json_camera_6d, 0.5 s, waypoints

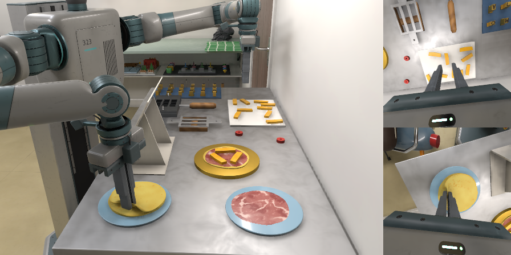R -145 170 735, 6 89 46, 46 -43 78, 4. L 206 -188 1236, 2 91 40, 9 -40 91, 31. Camera 478, -2 -91 -41
{"right": {"position": [-0.145, 0.170, 0.735], "rotation": [-0.887, -0.165, 0.432, 0.458, -0.431, 0.777], "gripper": 0.004}, "left": {"position": [0.206, -0.188, 1.236], "rotation": [-0.996, -0.012, 0.088, 0.086, -0.404, 0.911], "gripper": 0.031}}

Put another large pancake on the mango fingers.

{"right": {"position": [-0.118, 0.030, 0.708], "rotation": [-0.887, -0.168, 0.430, 0.461, -0.369, 0.807], "gripper": 0.005}, "left": {"position": [0.206, -0.188, 1.236], "rotation": [-0.996, -0.012, 0.089, 0.086, -0.404, 0.911], "gripper": 0.031}}
